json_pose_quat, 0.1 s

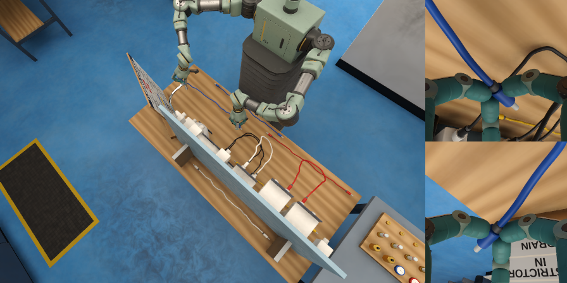R 497 -383 120, 18 -25 -95, 93 37 8, 9, tips 0 -15 132, 9 7 131, -5 9 131. L 468 106 86, 16 22 -96, -92 38 -7, 9, tips 0 15 132, 9 -8 131, -5 -10 130. Base. Camera 906 400 1301, -20 -26 -94, -69 72 -5
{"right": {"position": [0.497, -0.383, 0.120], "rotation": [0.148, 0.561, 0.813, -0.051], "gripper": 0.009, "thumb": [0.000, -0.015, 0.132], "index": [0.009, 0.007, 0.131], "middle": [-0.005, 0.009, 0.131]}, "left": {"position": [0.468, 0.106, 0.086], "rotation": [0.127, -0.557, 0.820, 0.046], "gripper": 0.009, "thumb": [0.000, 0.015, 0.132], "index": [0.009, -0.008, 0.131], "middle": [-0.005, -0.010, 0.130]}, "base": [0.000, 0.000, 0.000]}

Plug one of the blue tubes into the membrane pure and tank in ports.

{"right": {"position": [0.515, -0.323, 0.140], "rotation": [0.140, 0.468, 0.872, -0.015], "gripper": 0.000, "thumb": [0.000, -0.005, 0.126], "index": [0.000, 0.000, 0.124], "middle": [0.002, -0.001, 0.123]}, "left": {"position": [0.474, 0.122, 0.111], "rotation": [0.126, -0.461, 0.878, 0.025], "gripper": 0.000, "thumb": [0.000, 0.004, 0.127], "index": [0.001, -0.001, 0.124], "middle": [0.000, 0.000, 0.124]}}
